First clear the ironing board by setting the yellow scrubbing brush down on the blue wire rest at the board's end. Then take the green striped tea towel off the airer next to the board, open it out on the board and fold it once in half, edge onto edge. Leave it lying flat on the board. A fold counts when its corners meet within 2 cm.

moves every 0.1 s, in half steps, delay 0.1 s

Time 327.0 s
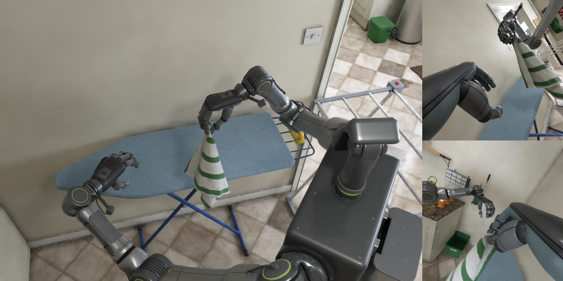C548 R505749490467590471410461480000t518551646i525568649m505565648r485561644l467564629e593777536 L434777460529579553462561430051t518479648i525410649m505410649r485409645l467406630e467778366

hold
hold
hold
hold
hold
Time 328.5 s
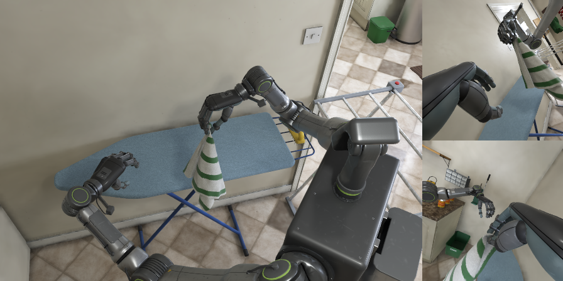C548 R505749490467590471410461480000t518551646i525568649m505565648r485561644l467564629e593777536 L434777460529579553462561430051t518479648i525410649m505410649r485409645l467406630e467778366

hold
hold
hold
hold
hold
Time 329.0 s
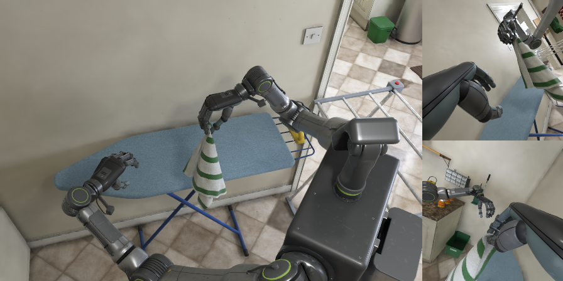C548 R505749490467590471410461480000t518551646i525568649m505565648r485561644l467564629e593777536 L434777460529579553462561430051t518479648i525410649m505410649r485409645l467406630e467778366

hold
hold
hold
hold
hold
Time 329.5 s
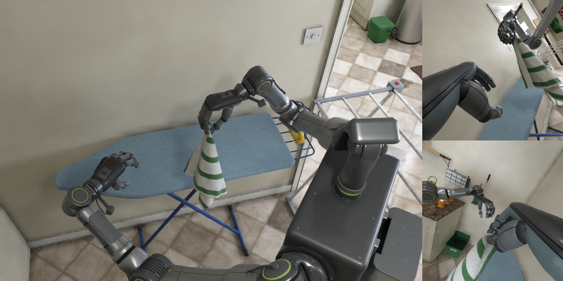C548 R505749490467590471410461480000t518551646i525568649m505565648r485561644l467564629e593777536 L434777460529579553462561430051t518479648i525410649m505410649r485409645l467406630e467778366

hold
hold
hold
hold
hold
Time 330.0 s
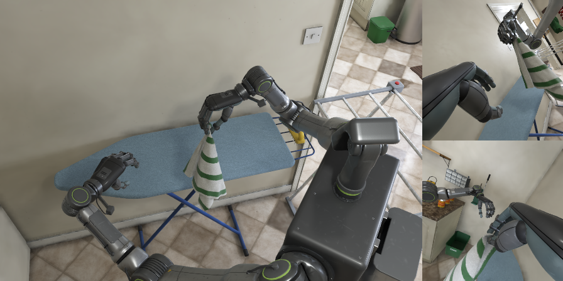C548 R505749490467590471410461480000t518551646i525568649m505565648r485561644l467564629e593777536 L434777460529579553462561430051t518479648i525410649m505410649r485409645l467406630e467778366

hold
hold
hold
hold
hold
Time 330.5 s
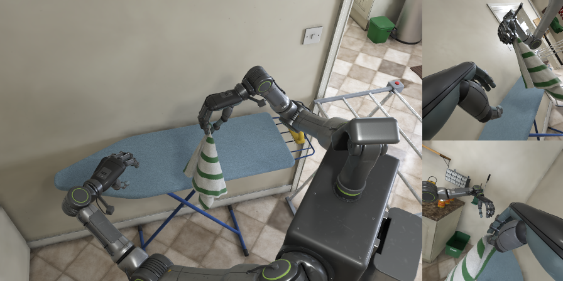C548 R505749490467590471410461480000t518551646i525568649m505565648r485561644l467564629e593777536 L434777460529579553462561430051t518479648i525410649m505410649r485409645l467406630e467778366

hold
hold
hold
hold
hold
hold
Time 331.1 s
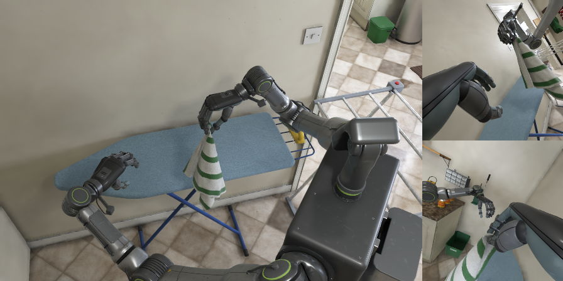C548 R505749490467590471410461480000t518551646i525568649m505565648r485561644l467564629e593777536 L434777460529579553462561430051t518479648i525410649m505410649r485409645l467406630e467778366

hold
hold
hold
hold
hold
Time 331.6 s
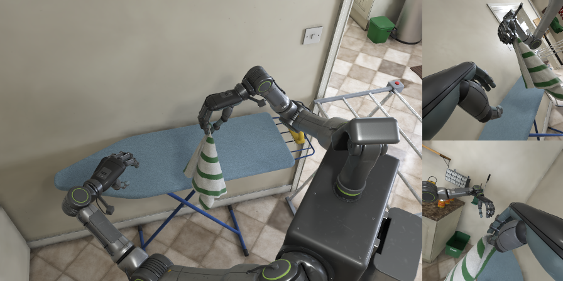C548 R505749490467590471410461480000t518551646i525568649m505565648r485561644l467564629e593777536 L434777460529579553462561430051t518479648i525410649m505410649r485409645l467406630e467778366

R492492497 L508508487509500509500i500501500r500501500l500501500
R483486493 L513520478519500519500t500498500r500502500l500502500
R471478492 L521538467532498531500t500493500i500504500m500502500
R461474488 L526550459541498540500t500499500i500501500m499500500
R455470489 L529558454548498547500t500494500i500504500m500502500
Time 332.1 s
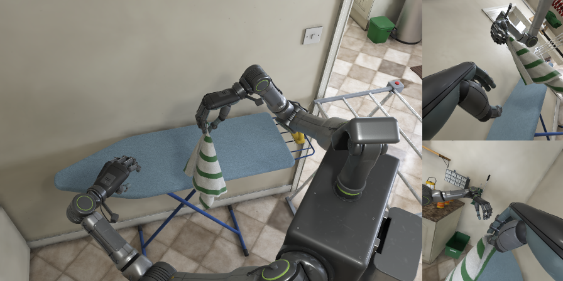C548 R502748489467590470410461480000t518551646i525568649m505565648r485561644l467564629e589777535 L436781458520576562456563436046t518475648i525412649m505411649r485410645l467408630e470783362

R453468489 L533562452549500550500t500502500i500499500m500501500
R453466489 L533564452551498550500t500502500
R453466489 L533566454551498550500
R453466491 L531566454549496550500
R453466491 L531566456547496549500
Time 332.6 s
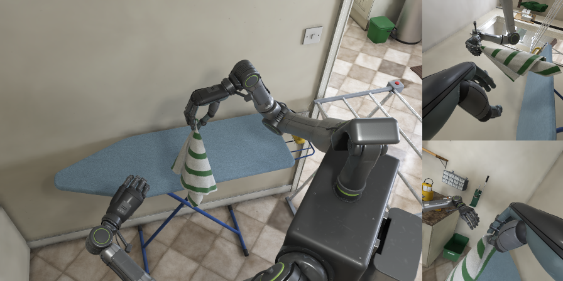C548 R492742487468590470410461480000t518551646i525568649m505565648r485561644l467564629e575775531 L441792450496553585434562458047t518477648i525411649m505412649r485410645l467408630e484801348

R453466491 L531566456543494549500
R453468489 L532568460541494548500
R457470490 L539570469540494546500
R461472490 L545574480538494546500
R467476493 L557578496536494546500
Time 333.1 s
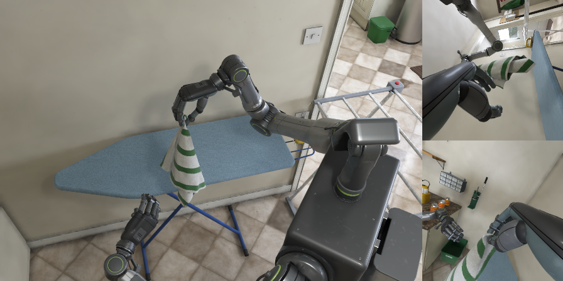C548 R482736486468590471410461480000t518551646i525568649m505565648r485561644l467564629e562771526 L446805443479521595417548471048t518477648i525411649m505412649r485410645l467408630e499813339

R473478494 L567580510532496545500
R476482497 L576580521519496539500
R479482495 L577578525506496531500
R479482495 L577576525492496525500
R479482493 L575572523487496520500
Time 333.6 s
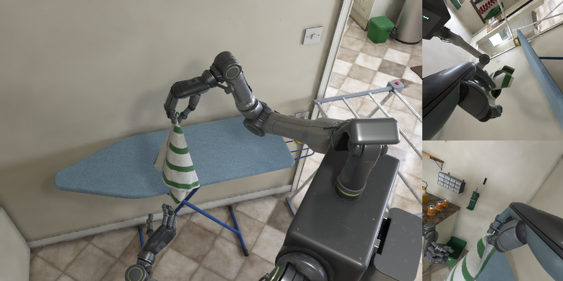C548 R476732485468590471410461480000t518551646i525568649m505565648r485561644l467564629e554767522 L461822446473500596407526474048t518477648i525411649m505412649r485410645l467408630e518821342

R480484495 L566562520485496518500
R484486496 L554550516488498514500
L535534509
L520516505
hold
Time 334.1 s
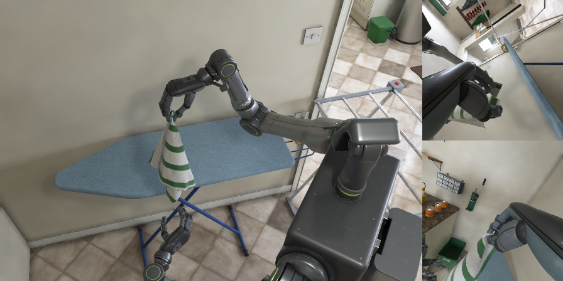C548 R473730485467590471410461480000t518551646i525568649m505565648r485561644l467564629e551766520 L470831450471504596406515470048t518477648i525411649m505412649r485410645l467408630e528824345

hold
hold
hold
hold
hold
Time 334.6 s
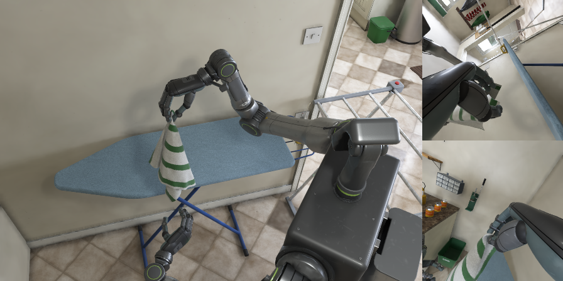C548 R473730485467590471410461480000t518551646i525568649m505565648r485561644l467564629e550766520 L471832450471505596406515471048t518477648i525411649m505412649r485410645l467408630e529824345

hold
hold
hold
hold
hold
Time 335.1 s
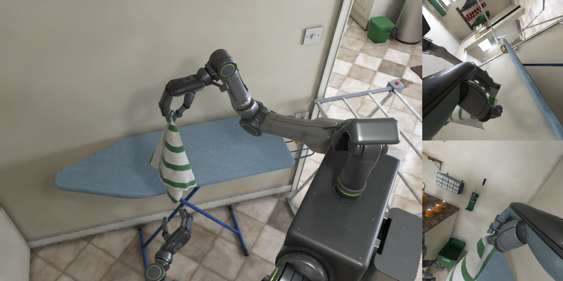C548 R473730485467590471410461480000t518551646i525568649m505565648r485561644l467564629e550766520 L471832450471505596406515471048t518477648i525411649m505412649r485410645l467408630e529824345

L501496508498500500500t500502500i500499500m500498500r500499500l500499500
L501492520t500505500i500495500m500495500r500495500l500495500
L501488535t500508500i500492500m500491500r500492500l500492500
L502486543t500507500i500493500r500493500l500493500
L501482549500502500500t500505500
L501480549
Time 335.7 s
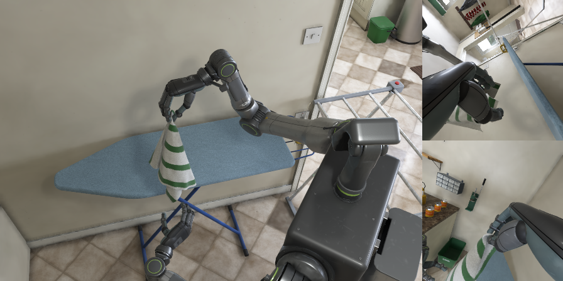C548 R473730485467590471410461480000t518551646i525568649m505565648r485561644l467564629e550766520 L471830455471505596406515471064t518485648i525404649m505403649r485403645l467400630e528823349

R503496496 L500478542500504500500
L499476534
L498472528502504500500
L497472522502504500500
L497474518
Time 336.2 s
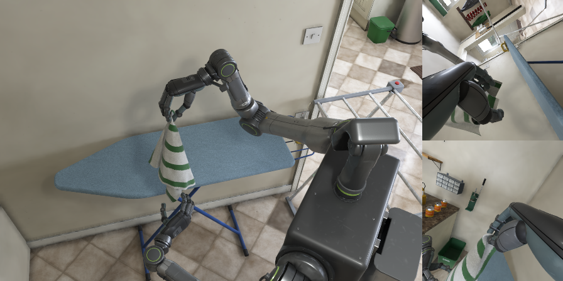C548 R473729485467590471410461480000t518551646i525568649m505565648r485561644l467564629e550766520 L470826464474505596405515473066t518486648i525403649m505403649r485402645l467400630e525821356

L498478514500504500500
L501486508
hold
hold
L500496498
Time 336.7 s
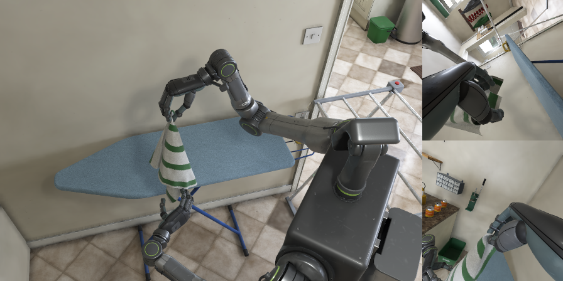C548 R473729485467590471410461480000t518551646i525568649m505565648r485561644l467564629e550766520 L470823466475505597404515475066t518486648i525403649m505403649r485402645l467400630e523820358

hold
hold
hold
hold
hold
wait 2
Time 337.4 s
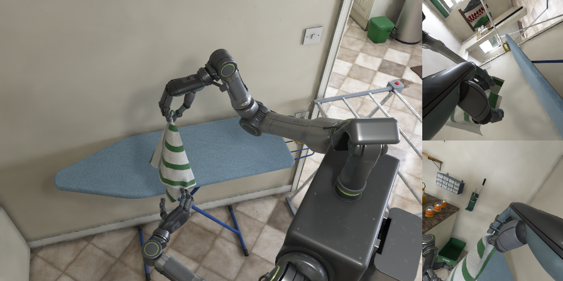C548 R473729485467590471410461480000t518551646i525568649m505565648r485561644l467564629e550766520 L470823466475505597404515475066t518486648i525403649m505403649r485402645l467400630e523820358

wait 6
Lt500497500i500501500m500501500r500501500l500502500
Lt500494500i500505500m500505500r500505500l500505500
Lt500494500l500505500
Lt500495500i500505500m500505500r500505500l500505500
Lt500496500i500505500m500505500r500505500l500505500
Lt500497500i500505500m500505500r500505500l500505500
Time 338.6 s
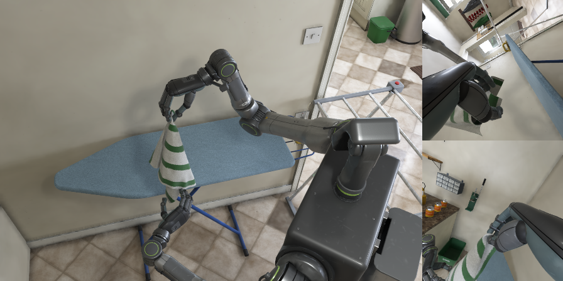C548 R473729485467590471410461480000t518551646i525568649m505565648r485561644l467564629e550766520 L470823466475505597404515475053t518480648i525409649m505408649r485408645l467406630e523820358

Lt500497500i500505500m500505500r500505500l500505500
Lt500497500i500505500m500505500r500505500l500505500
Lt500496500i500505500m500505500r500505500l500505500
Lt500496500i500505500m500505500r500505500l501505500
Lt500496500i500505500m500505500r500505500l501505500
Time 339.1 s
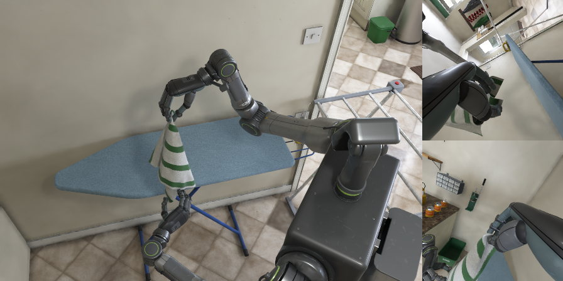C548 R473729485467590471410461480000t518551646i525568649m505565648r485561644l467564629e550766520 L470823466475505597404515475040t518475648i525417649m505417649r485416645l467414630e523820358

Lt500496500i500505500m500505500r500505500l500505500
Lt500496500i500505500m500505500r500505500l500505500
Lt500496500i500506500m500505500r500505500l500505500
Lt500496500i500506500m500505500r500505500l500505500
Lt500496500i500506500m500505500r500505500l500505500
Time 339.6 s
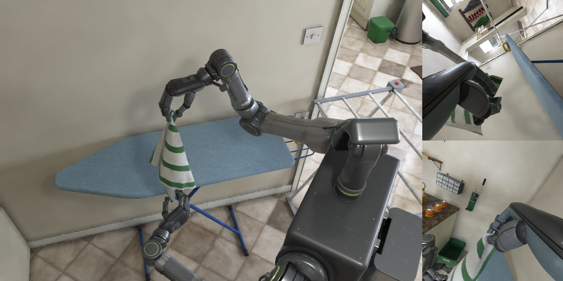C548 R473729485467590471410461480000t518551646i525568649m505565648r485561644l467564629e550766520 L470823466475505597404515475026t518469648i525425649m505425649r485424645l467423630e523820358

Lt500495500i500506500m500505500r500505500l500505500
Lt500495500i500506500m500505500r500505500l500505500
Lt500495500i500506500m500505500r500505500l500505500
Lt500495500i500506500m500505500r500505500l500505500
Lt500495500i500506500m500505500r500505500l500505500
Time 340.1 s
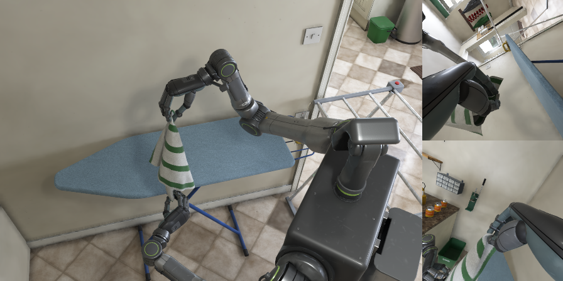C548 R473729485467590471410461480000t518551646i525568649m505565648r485561644l467564629e550766520 L470823466475505597404515475010t518462648i525435650m505433649r485432645l467431630e523820358

Lt500495500i500507499m500505500r500505500l500505500
Lt500495500i500506498m500505500r500505500l500505500
Lt499495500i500504499m500505500r500506500l501505500
Lt500494500m500505500r500505500l501504500
Lt500493500
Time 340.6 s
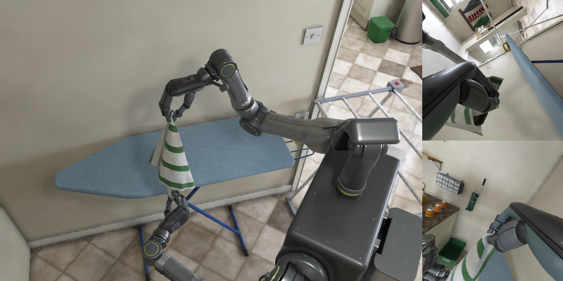C548 R473729485467590471410461480000t518551646i525568649m505565648r485561644l467564629e550766520 L470823466475505597404515475000t518456649i525440649m505440649r485440645l467439630e523820358

Lt500492499
Lt500494498m500502499
Lt501488496i499507497m500504498
Lt501482494i499510496m501505497
Lt502479493i499512496m501506497
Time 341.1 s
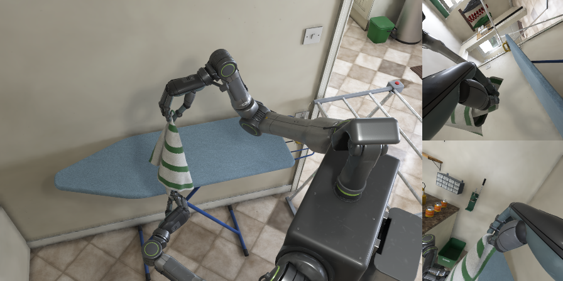C548 R473729485467590471410461480000t518551646i525568649m505565648r485561644l467564629e550766520 L470823466475505597404515475000t518454649i525439650m504442649r485442645l468440630e523820358

hold
hold
hold
hold
hold
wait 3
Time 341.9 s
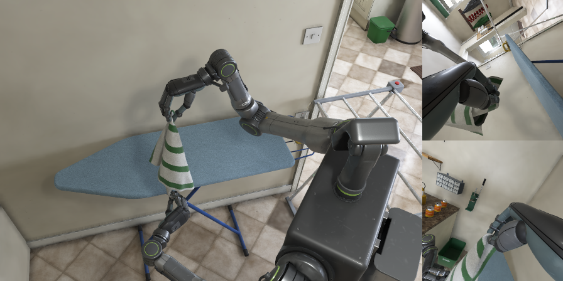C548 R473729485467590471410461480000t518551646i525568649m505565648r485561644l467564629e550766520 L470823466475505597404515475000t519452649i527439650m505442650r485442645l468440630e523820358

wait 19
L489490492499502496500
L476484486497506492500
L456474480496510485500
L445468474495512481500
L438462471495514479500
L436462470493514479500
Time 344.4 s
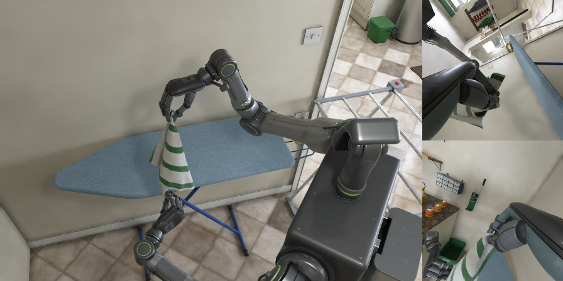C548 R473729485467590471410461480000t518551646i525568649m505565648r485561644l467564629e550766520 L465820464480508598405521479000t519452649i527439650m505442650r485442645l468440630e515817357

L441464473495512481500
L453470477496510483500
L470480486497506490500
hold
hold
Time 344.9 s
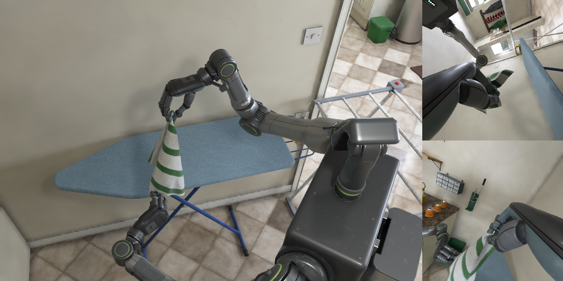C548 R472729485467590471410461480000t518551646i525567649m505565648r485561644l467564629e550766520 L454814459490514598407533486000t519452649i527439650m505442650r485443645l468440630e500811355

hold
L502496498
hold
hold
hold
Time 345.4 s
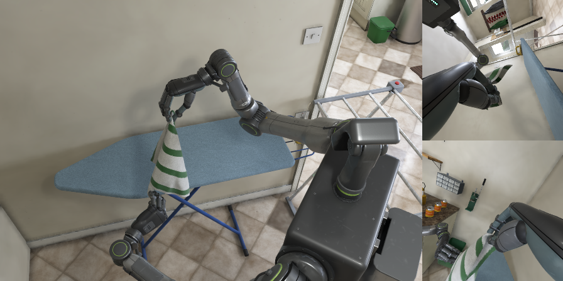C548 R473729485467590471410461480000t518551646i525567649m505565648r485561644l467564629e550766520 L453814459490514598407533486000t519452649i527439650m505442650r485443645l468440630e499811355

hold
hold
hold
hold
hold
